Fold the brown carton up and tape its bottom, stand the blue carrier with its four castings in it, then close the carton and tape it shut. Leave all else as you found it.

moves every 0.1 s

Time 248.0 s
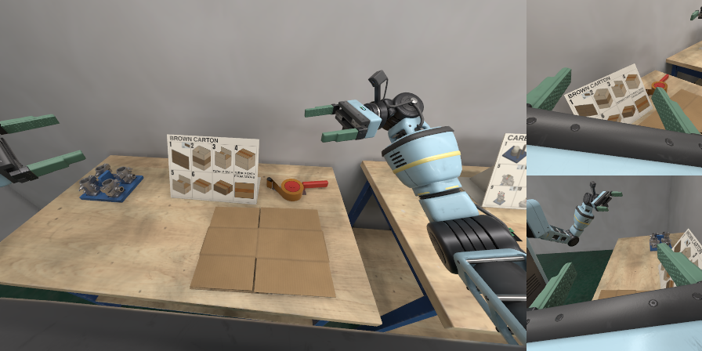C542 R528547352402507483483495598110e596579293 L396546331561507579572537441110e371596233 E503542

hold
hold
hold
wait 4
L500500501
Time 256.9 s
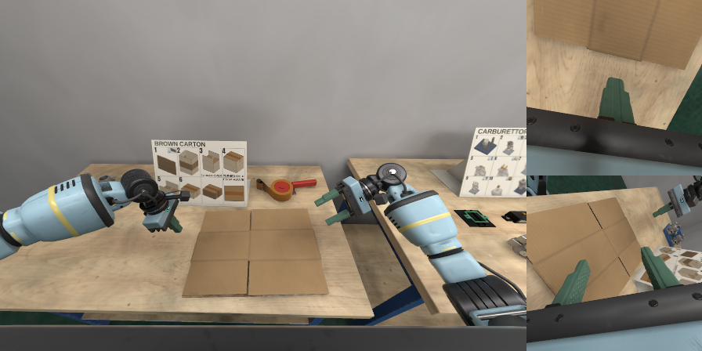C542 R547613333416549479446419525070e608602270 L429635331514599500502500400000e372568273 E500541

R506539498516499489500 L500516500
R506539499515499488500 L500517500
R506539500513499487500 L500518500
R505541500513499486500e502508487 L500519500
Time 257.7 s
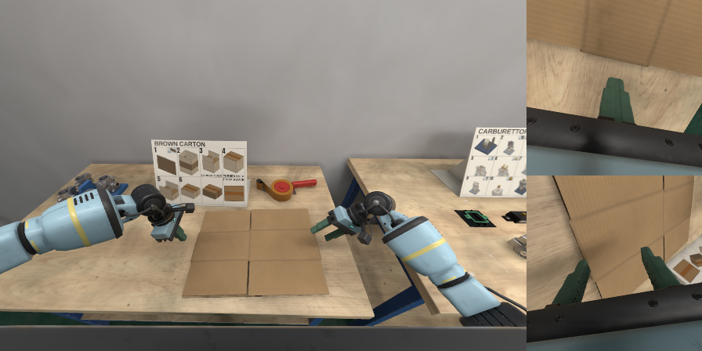C542 R552642333435576499424435498070e612607260 L429647330514599500502500400000e374572273 E500541

hold
R499503500 L500503500
R499517502 L501518502
R498532504 L501533503
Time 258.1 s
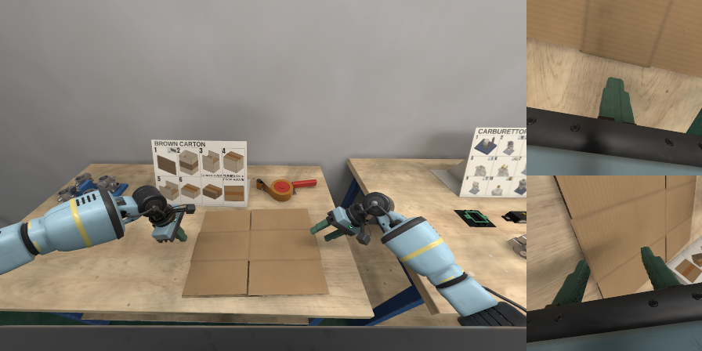C542 R551645334435576499424435498070e611607260 L429650331514599500502500400000e375574274 E500541

R499533503 L501535502
R500524501 L501527501
R500516500 L501518500
R499511499 L500511499
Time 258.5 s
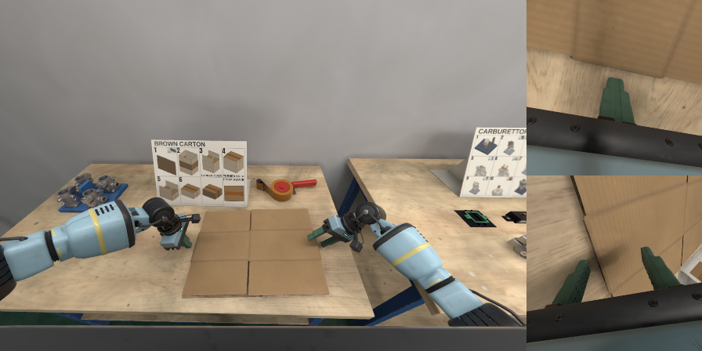C542 R551656334435576498424435498070e608610260 L429663331514599500502500400000e379579275 E500541

R500506500
hold
hold
R493504500 L504502500
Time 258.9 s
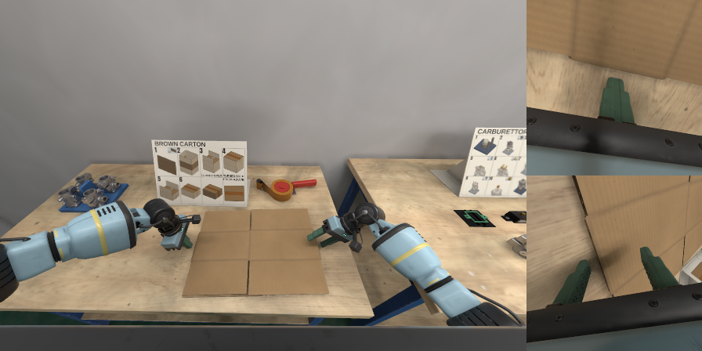C542 R551657335436576499424436498068e608610261 L429663332514599501502500400000e379580275 E500541

R488502500 L509502500
R484502499 L514501500
R483501499 L516501500
R486501500 L511500500
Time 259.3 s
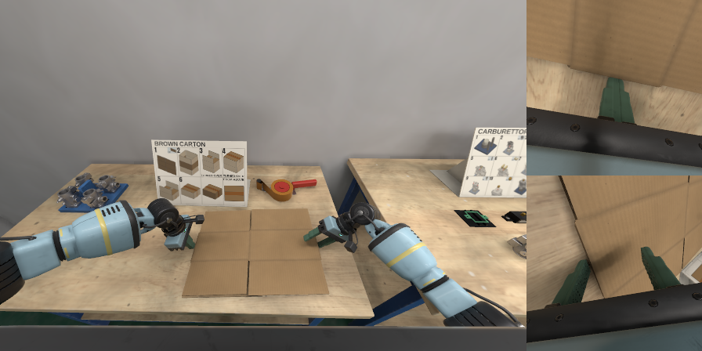C542 R547656334437578498422437499070e606610261 L432663331513599500502500400000e381580276 E500541

R490501501
R490501500
hold
hold
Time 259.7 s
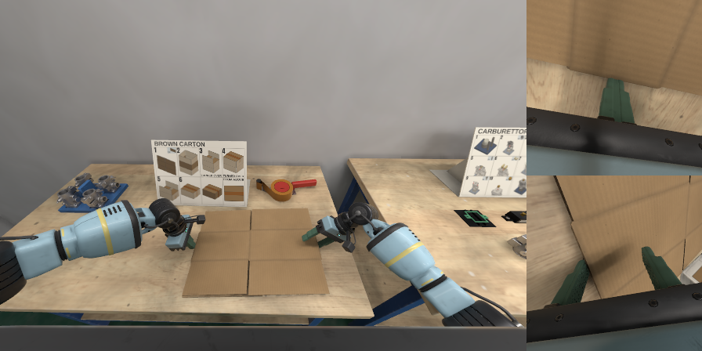C542 R547656334438579499421438499072e606610261 L432663331512599500503500400000e381580276 E500541

hold
R490495500
R490488500e496502499
R491476501500500507500
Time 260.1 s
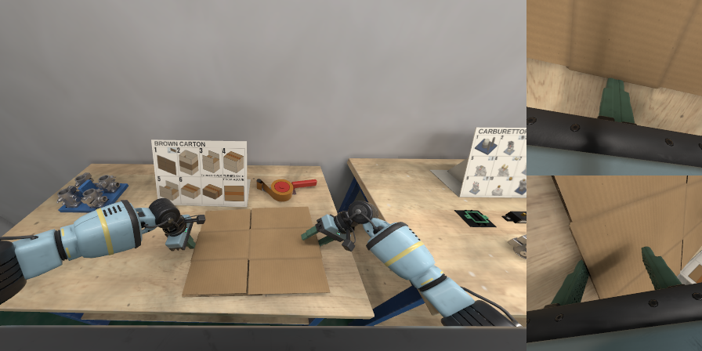C542 R545653334437577499423437499072e606611261 L432663331512599500503500400000e381580276 E500541

R491468500500499511500
R489462499500500515500
R484459499500500518500
R479463499499500519500
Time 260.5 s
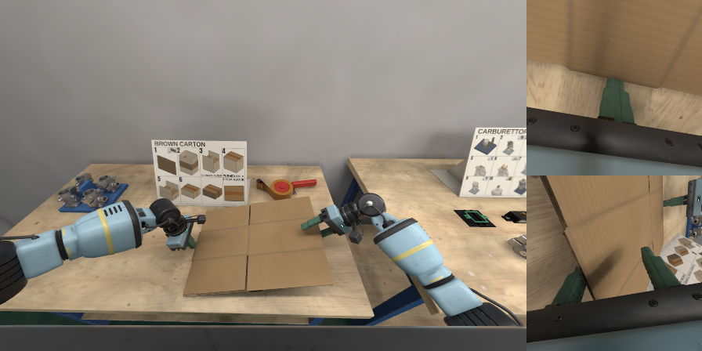C542 R540637334421562499438421499071e607610261 L433664332513599500502500400000e381580277 E500541

R475469499499500519500
R475478499499500519500e482513497
R476486500500500519500
R479492500500500516500
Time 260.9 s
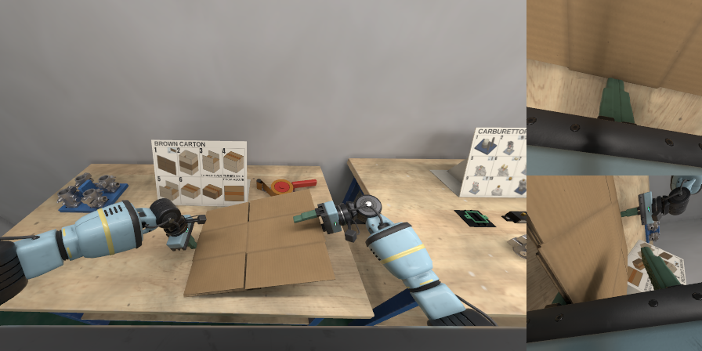C542 R529628334407537498463407499070e600615259 L434663331514599500502500400000e381580277 E500541

R484495500500500512500
R491497500500500507500
R495500499
hold
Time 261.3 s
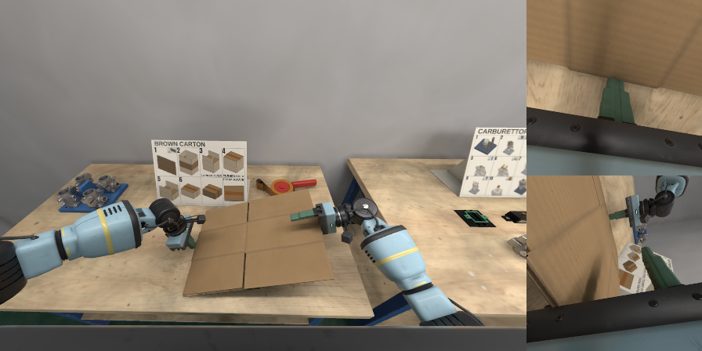C542 R527627334405530498470405499071e596617259 L433663331513599500502500400000e381580276 E500541

hold
R498504499498500502460 L501493500
R499507500497500502460 L498485500500501498500
R499508499497501502460 L497478500500500492500
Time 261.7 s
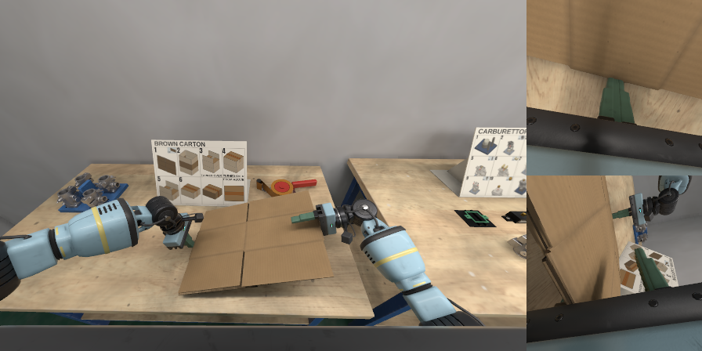C542 R527629334404529498471404501047e596617259 L431660331515599500502500400000e379579276 E500541

R500508499497501502460 L497475500500500485500
R500509499497500502460 L497472501500500482500
R500509499497500501500 L498470501501500481500
R500509499497500501500 L499468501501500481500
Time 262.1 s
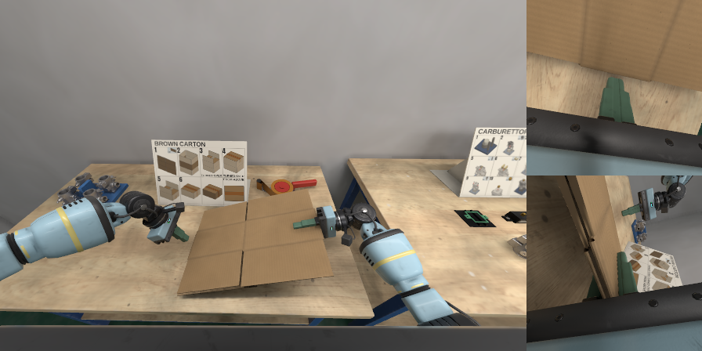C542 R528633333403526498474404506010e595618258 L430648331540592501502500400000e372575269 E500541

R501508499497501500500 L496466500500500482500
R502504500498501500500 L495464500500500483500
R502502500 L496465500500500484500
L498478500500500490500
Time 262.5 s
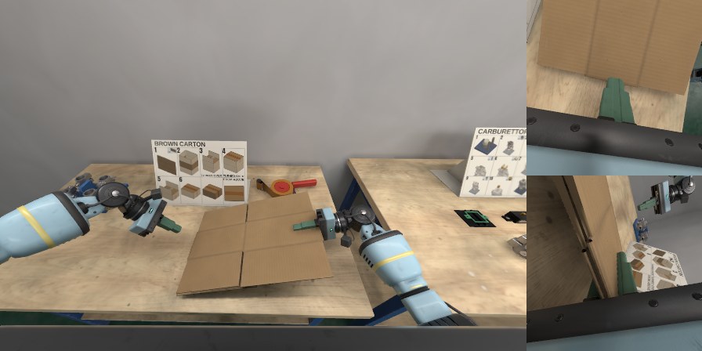C542 R528634334403526498474404508010e595618258 L428633331560580501502500400000e367571263 E500541

L500493500500500496500
hold
L500500501
R500497500499500500500 L500499500500500499540
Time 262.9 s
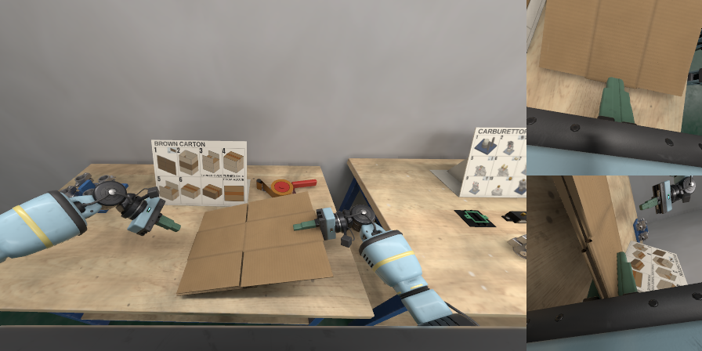C542 R528634334403526498474404508010e595618258 L429632331562579501502500400000e367571262 E500541

R501483501492500500500 L500491498501499493540
R502467502486500501500 L500483496501498486540
R502460503484501501500 L500480495501497483540
R502462502483501502500 L500480495502497482540
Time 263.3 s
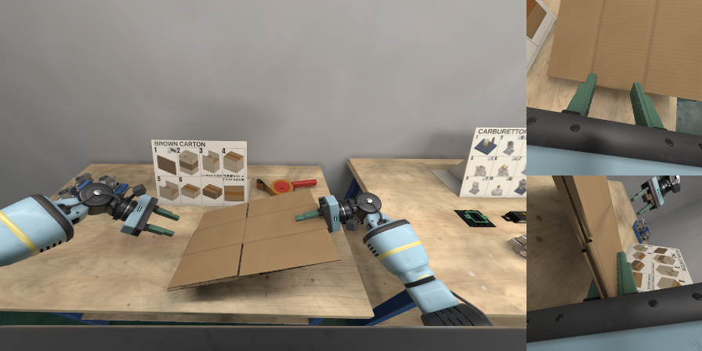C542 R529620335404526493474408528010e598615262 L429625330576564505506501400054e365571257 E500541

R502466503483501502500 L501480495502497482540e494497487
R503470503483501502500 L501480496502497483540
R503475503483501502500 L501481496501497485535
R502480503482501502500 L500484495501498487500
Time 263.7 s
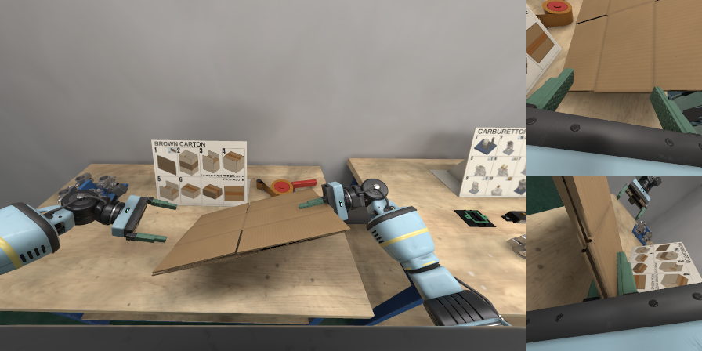C542 R530608336403521488476418552010e600611267 L429616328589544510511502401110e362570252 E500541

R502483502482501501500 L501484495501498490500
R502484503483501501500 L501484495501499491500
R503485503483501502500 L501485496501499492500
R503486503482501502500 L500486496500499492500
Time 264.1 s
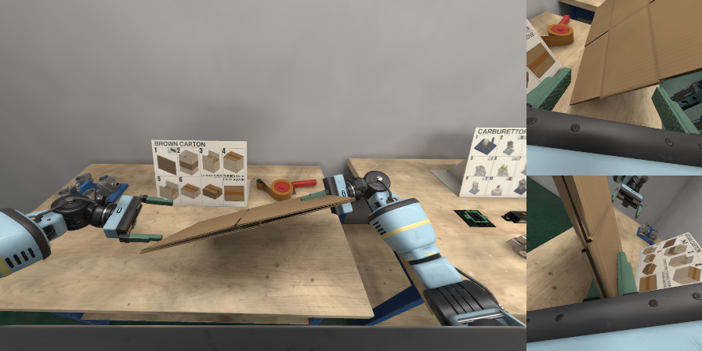C542 R531602337403517484477435572010e601608271 L430610326594532513513502401110e361569249 E500541

R502487503482501502500e498498506 L501485496500499492500
R502487503483501502500e498498505 L501486495501498492500
R502487502483501502500e499497505 L501486495501498492500
R503488502482501501500e500496504 L501486495501499492500
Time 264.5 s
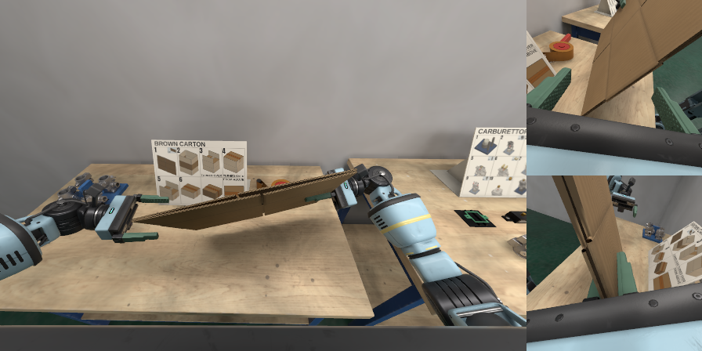C542 R532596338402511482479456587010e600606273 L430603324597520515515501401110e360568246 E500541

R503491503482501501500 L501487495501499492500
R502492503482501502500 L501487495501499492500
R502492503482501502500 L501487495501499492500
R503494503483501501500 L501488494501499492500
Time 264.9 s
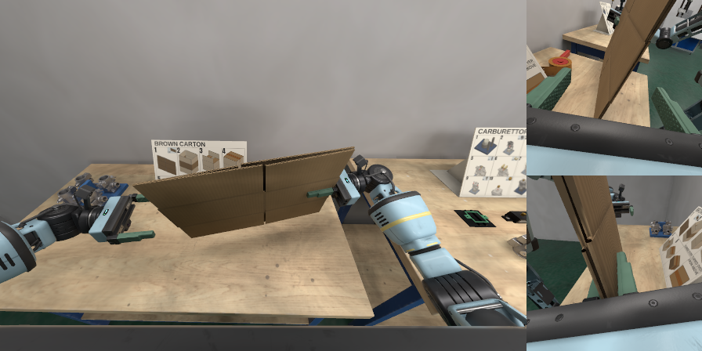C542 R534593339402504481480482596010e601605274 L431597322598508517517501401110e359567243 E500541

R503496503483501501500 L501488495501499492500
R503497503483500502500 L501490496500499493500
R501499502490500502500 L500494497500499496500
R500499500497500501500
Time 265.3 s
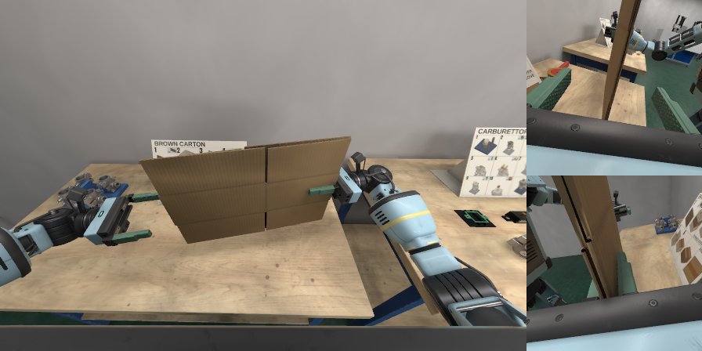C542 R534592340402500481481500598010e601604275 L431594320598500519519500402110e358566241 E500541

hold
hold
R500488500
R500475500
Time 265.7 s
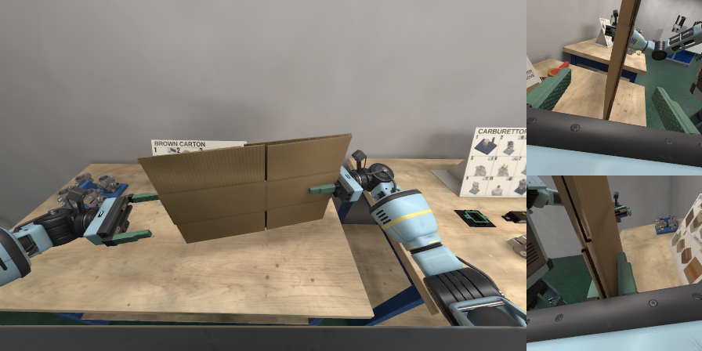C542 R534588340402500481481500598010e601603275 L431594320598500519519500402110e358566241 E500541

R500470500
R500473500
R500483500
hold
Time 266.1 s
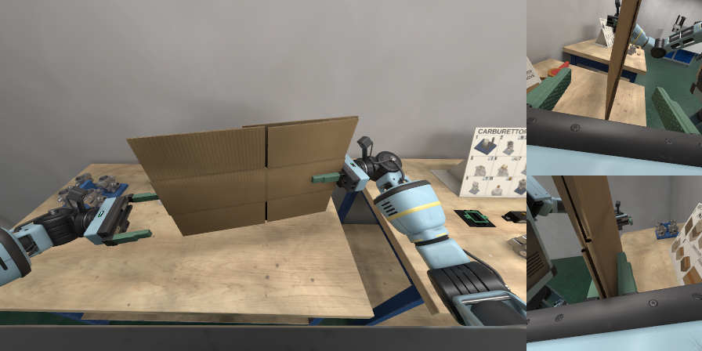C542 R534579340402500481481500598010e603600277 L431594320598500519519500402110e359566241 E500541

hold
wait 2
B500503501
B500507503
B500513506
